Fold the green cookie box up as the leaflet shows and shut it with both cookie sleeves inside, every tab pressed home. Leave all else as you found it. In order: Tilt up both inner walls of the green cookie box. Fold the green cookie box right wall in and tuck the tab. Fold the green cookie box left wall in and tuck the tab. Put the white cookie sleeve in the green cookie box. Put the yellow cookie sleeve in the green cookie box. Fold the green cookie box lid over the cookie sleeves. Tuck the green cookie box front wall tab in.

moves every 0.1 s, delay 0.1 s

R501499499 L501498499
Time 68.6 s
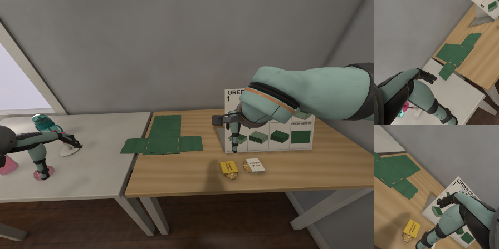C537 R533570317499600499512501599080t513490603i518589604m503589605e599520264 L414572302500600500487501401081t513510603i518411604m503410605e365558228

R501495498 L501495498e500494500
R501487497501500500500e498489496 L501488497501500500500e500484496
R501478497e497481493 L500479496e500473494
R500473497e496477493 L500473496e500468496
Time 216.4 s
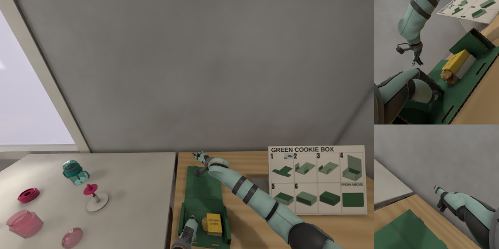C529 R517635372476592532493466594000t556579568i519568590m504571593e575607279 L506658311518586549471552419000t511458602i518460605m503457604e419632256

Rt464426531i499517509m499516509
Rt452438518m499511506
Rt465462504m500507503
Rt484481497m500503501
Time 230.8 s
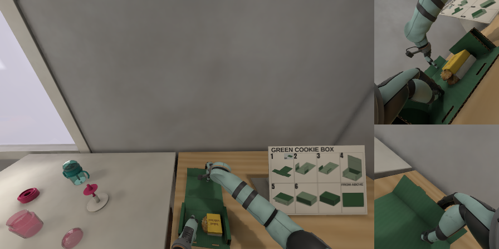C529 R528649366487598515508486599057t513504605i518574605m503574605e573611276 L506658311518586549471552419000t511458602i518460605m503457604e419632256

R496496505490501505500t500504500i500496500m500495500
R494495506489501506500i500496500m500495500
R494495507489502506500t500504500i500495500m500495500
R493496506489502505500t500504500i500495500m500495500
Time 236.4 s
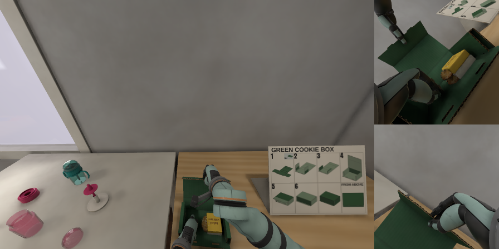C529 R519612333484591537510464593003t512529604i517544605m503545605e579622263 L506658311518585549471552420000t511457601i518459605m503457604e419632256

R504476525483499497500t501486500i500516500m500516500e476475532 L500507501
R503474527483497496500t501480499i500518500m500517500e485464537
R504478534484497496500t501476498i500518500m501518500e492456536
R507491543487497496500t500482499i500518500m501517500
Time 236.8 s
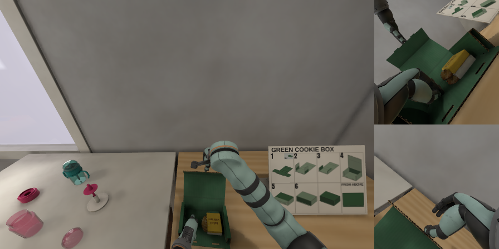C529 R520604345488599511506489599037t513512604i518562605m503562605e570610277 L506658311518585549471552420000t511457601i518459605m503457604e419632256

R508504549490497496500t500486500i500518500m500518500
R507511552492497497500t500489500i500516500m500518500
R506511550494498497500i500512499m500514500
R505506531497499498500t500495500i500507499
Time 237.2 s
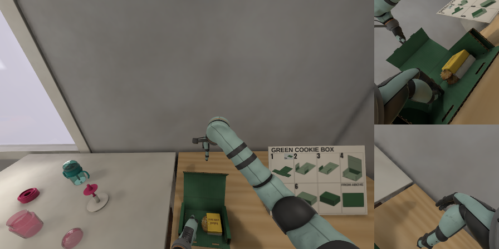C529 R523606365493600494502506600079t513493604i518585605m503585605e566593288 L506658311518586549471552420000t511457601i518459605m503457604e419632256

Rm500503500
R502500501t500499500 L500507501
hold
R501503500
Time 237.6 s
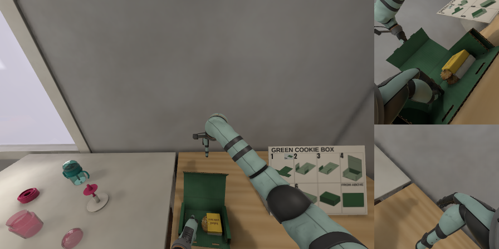C529 R523607370495600492501508600080t513489603i518589604m503590605e562586291 L506658311518586549471552420000t511457601i518459605m503457604e419632256

R500517494497500499500
R499531487494499498500
R500537483493499497500
R501537479493499497500
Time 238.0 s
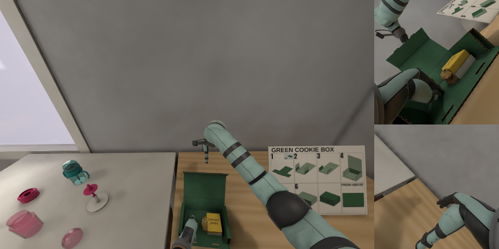C529 R523616366497599487501513599080t513489603i518589604m503590605e562590290 L506658311518586549471552420000t511457601i518459605m503457604e419632256

R499526471493499499500e514518491
R498514463494499500500e518517490
R497504458495500500500e514520487
R495497456496500500500e509520487
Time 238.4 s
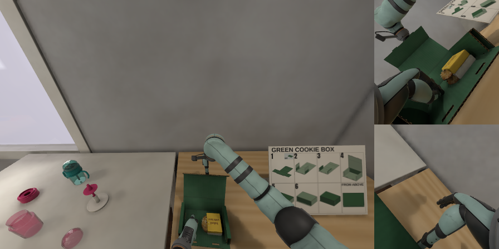C529 R522626352499598478500522598080t513490603i518589604m503590605e567599285 L506658311518586549471552419000t511457601i518460605m503457604e419632256

R494499455
R494503456497500500500
R496507463t501498499
R497509473t501497499
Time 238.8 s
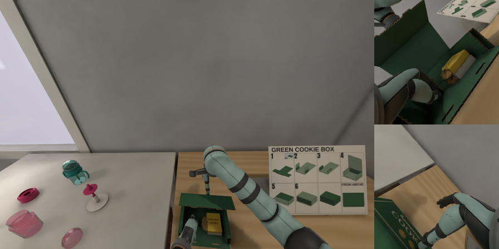C529 R520627333499597476500524597080t512491604i518589604m503590605e571609278 L506658311518586549471552419000t511457601i518459605m503457604e419632256

R498506485t502497499
hold
hold
Rt503498500
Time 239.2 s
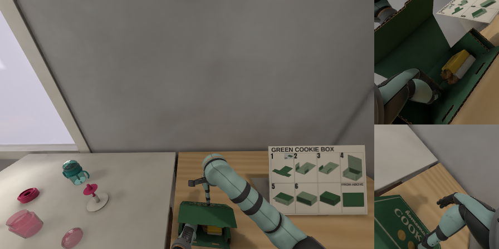C529 R519629328499597475500525597080t511489603i518589604m503590605e572612275 L506658311518586549471552419000t511457601i518459605m503457604e419632256

hold
hold
R500500499 L497500483500502500500
R500500498500499500500 L495493465501504500500e486500483
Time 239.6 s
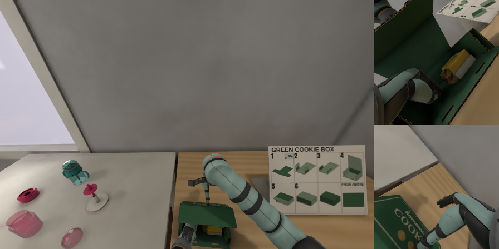C529 R519629328499597474500526597080t513489603i518589604m503590605e572612274 L506658310518586549471552420000t511457601i518459605m503456604e419632256

R500500496 L497487456503507498500e482497484
R500501493t500501500 L501485454505511497500i500503498m501501499e481495488
R499505491499500500500 L503487454506514497500t503500500i499504498e481494492
R498508490t499501500 L505490456507515497500t503499499i499504498m500502499e483493497
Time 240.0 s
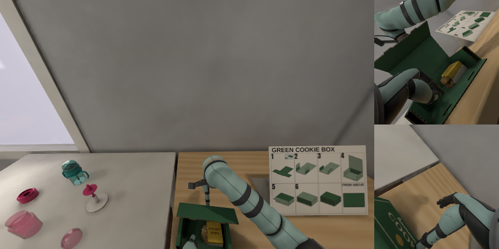C529 R519630325499597474499526597080t514488603i518589604m503590605e573613273 L506653291527582550462557427000t511458602i518460604m503457605e412632248

R499511488498500500500 L510493467507516495500t502498499i499505498m500502499
R500514486498500500500 L513494479506515495500t503497499i499506498
R500517487498500500500 L509496489504510497500t503496499i499506498m501503499
R500518489t501500500 L504498496t503495498i499507497
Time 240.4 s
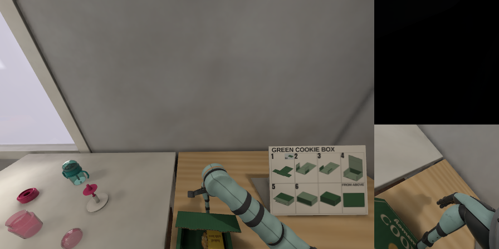C529 R519636320499596471499529596080t513489603i518589604m503590605e573616270 L510650279542575551452566442000t511458601i517460605m503457604e407629249

R499516491499500500500 Lt503494497i499508496
R499514493499500500500t500500501 Lt504492497i499508496m500504498
R499511495499500500500t499500500 Lt504491496i499509496
R499507497 Lt504490496i500509496
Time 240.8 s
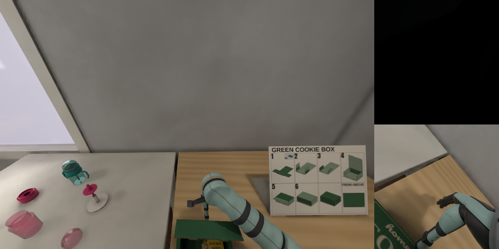C529 R518643317499595470499530595080t514490603i518589604m503590605e574620266 L511650278543575550451567443000t510458601i516461604m503457605e407629250

R499503499 Lt505489495i501510495m501505497
Lt505488495i501511495
R501499499 Lt505488494m501506497
Lt505487493i500512494
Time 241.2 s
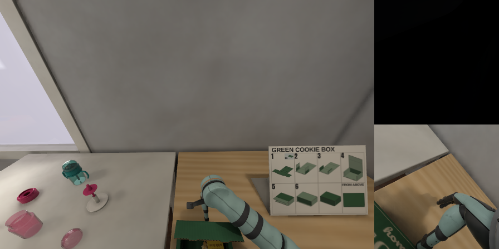C529 R518645317499595469499531595080t513490603i518589604m503590605e574620265 L511650278544575550451567443000t510458601i516461604m503456605e407629250

Lt505486493
Lt505485492i500513493m501507496
R500498498 Lt505484491i499513493
Lt505483491i499514493m501508496
Lt505483490
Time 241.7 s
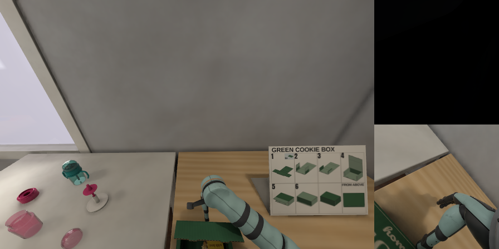C529 R518645317499595469499531595080t513490603i518589604m503590605e574620265 L511650278543575550451567443000t511457601i517463604m503457604e407629250

Lt505482490i498514492m501508496
Lt505481489i498515491m501509495
Lt506480488i498515491
Lt506480487i498515491
Lt506480487m502509495
Lt506479487
Lt506479487i498515491m503509495
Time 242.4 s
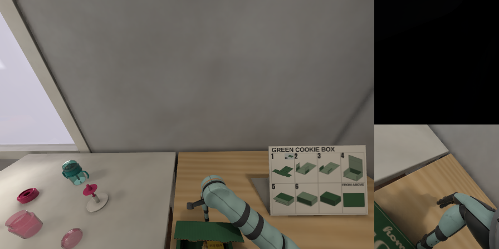C529 R518645317499595469499531595080t513490603i518589604m503590605e574620265 L511650278543575550451567443000t511455600i517465602m501458604e407629250

Lt506479486m503509495
Lt506479486i498516490m502510495
Lt505478485i498516489m499511494
Lt505478484i498517489
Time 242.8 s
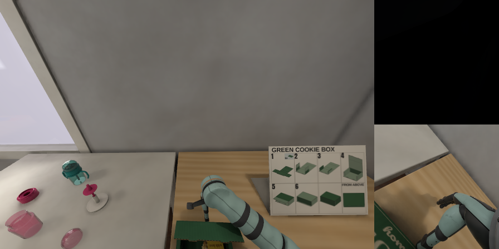C529 R518645317499595469499531595080t513490603i518589604m503590605e574620265 L511650278544575550451567443000t511453599i517466602m502458604e407629250

Lt507478484i498516489
Li498516489m502510494
Lt507478484
Lt507478483i498517488m502511493
hold
Lt507478483
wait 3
Lt507479484
hold
hold
Rt500499499
hold
Rt500499500
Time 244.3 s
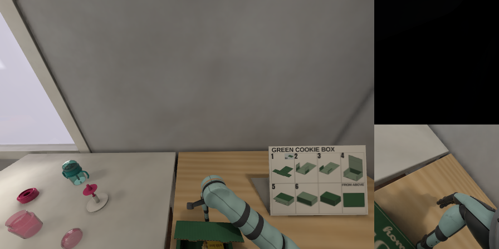C529 R518645317499595469499531595080t513489602i518589604m503590605e574620265 L511650278543575550451567443000t511450598i517467601m502459603e407629250

Rt500500501
hold
hold
R499488519502498500500 L498499502497495502500
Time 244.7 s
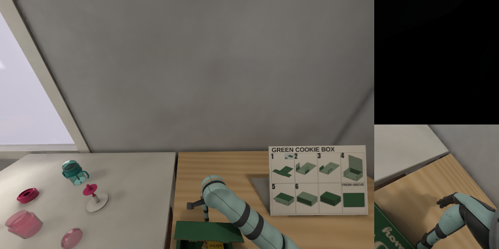C529 R518645317499595469499531595080t513489603i518589604m503590605e574620265 L511650278543575550451567443000t511450598i517467601m502459603e407629250

R497479540503496500500 L495499506495490503500
R498477548503497500500 L493500508494489504500
R500477547504498500500 L493500508494489504500e510507489
R502476546 L494499507494488504500e512508488
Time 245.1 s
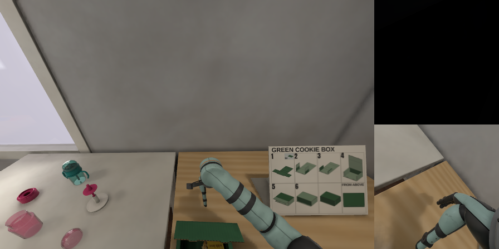C529 R517636336501596473495527596080t513490603i518589604m503590605e570610276 L508650282532581549458559431000t511450598i517467601m502459603e410632245

R503477544503500501500 L494500506494488504500
R502479539504500501500 L495505507495491503500
R501482533 L496510508497494502500
R500485526503500500500 L497511506499496502500
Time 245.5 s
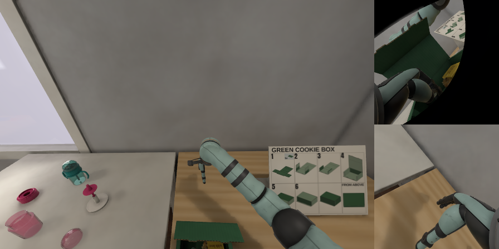C529 R518628354500597476494524597080t513490603i518589604m503590605e564597285 L505653285521586547466551421000t511450598i517467601m502459603e414634240

R500488518 L497510503
R501493508 L498506501500500500500
hold
hold
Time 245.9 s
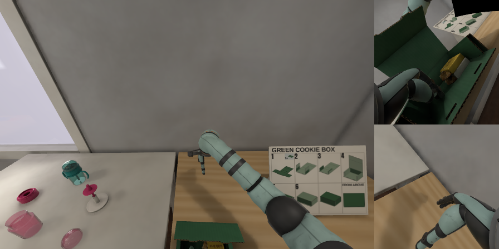C529 R518625359500597477494523597080t513490603i518589604m503590605e562593287 L504657286520586547466551421000t511450598i517467601m502459603e414634240

R500498499
hold
hold
L501500498
L502501497
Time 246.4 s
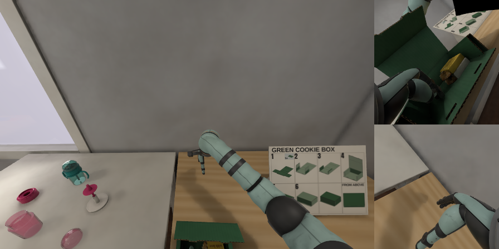C529 R518625359500597477494523597080t513490603i518589604m503590605e562593287 L504657286520586547466551421000t511450598i517467601m502459603e413634240

L502501498
L501502500t507480485i497517488m502510494
L502502505t506484489i498515491m502508495
L502502512t505487492i498512493m502507496
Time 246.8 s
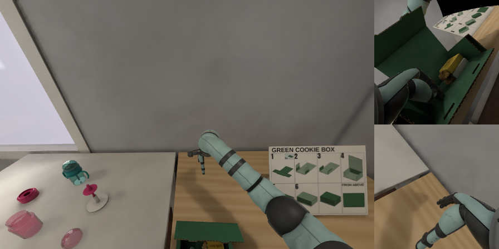C529 R518625359500597478494522597080t513490603i518589604m503590605e562593288 L505657286520586547466551421000t511450598i517468601m503459603e414634240

L502502522t505491495i499509495m502505497
L503501528t504496498i499508496m501504498
L503501532t502500501i499505498m500502499
L503501533t502505503i500502499m500501500
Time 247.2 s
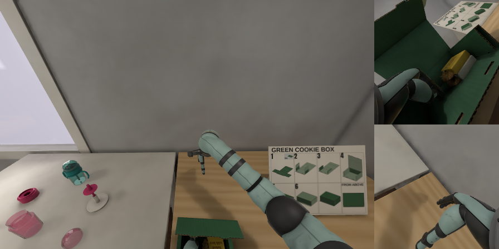C529 R518625359500597478494522597080t513490603i518589604m503590605e562593288 L506657296520586546466551421000t511451598i517465603m503459604e415634245

L503501532t502507504i499500500m500499500
L503501531i499500500
L503501528
L502501522i500502499
